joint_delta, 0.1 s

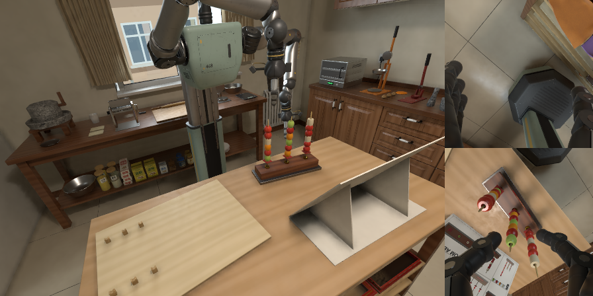R joints 122 4 -107 102 -69 28 57, 447 49 1176, 1 1 -100, -66 75 0, 42, tips 0 -31 145, 23 103 129, 0 29 147, -23 102 129. L joints 58 93 -129 122 -12 -30 -146, 207 441 810, 17 2 -99, 49 -87 7, 126, tips 0 76 145, 23 -74 147, 0 -74 147, -23 -74 147. Torso joints 857. Base. Camera 1011 -546 1431, -75 44 -50, 55 83 -9

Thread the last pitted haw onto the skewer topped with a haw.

R492537495531520452500501t500499500i500500500m500500500r500500500 L500500500501499498501500 B500500500
